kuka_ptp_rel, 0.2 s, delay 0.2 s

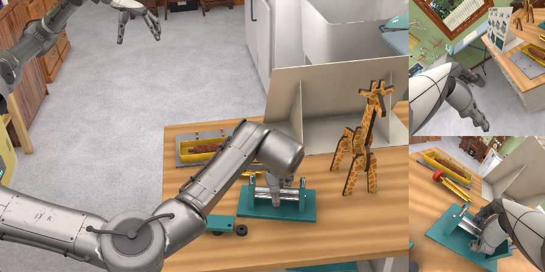R joints 66 39 -50 75 89 -66 -28, 765 -127 35, 0 0 -100, 37 93 0, 43, tips 14 21 134, 26 81 136, 7 81 135, -11 43 70. L joints 15 82 22 130 82 -96 40, 490 464 266, 0 0 -100, -100 0 0, 104, tips 9 10 133, 25 -112 135, 6 -113 135, -11 -113 131. Torso joints 643. Camera 510 -903 758, 10 83 -55, 98 -17 -8

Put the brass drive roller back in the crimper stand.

R: PTP_REL {A1 0.48, A2 0.39, A3 0.26, A4 0.69, A5 0.16, A6 -0.59, A7 0.72}
R: GRIP(43.3)
L: PTP_REL {A1 -0.03, A2 -0.01, A3 0.05, A4 0.01, A5 0.00, A6 -0.01, A7 -0.01}
